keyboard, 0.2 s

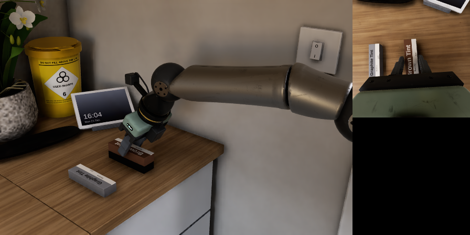R -104 451 836, -42 84 34, 62 0 78, 39. Camera 498, 0 41 91, 100 -1 0

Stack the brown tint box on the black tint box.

> d1 z24
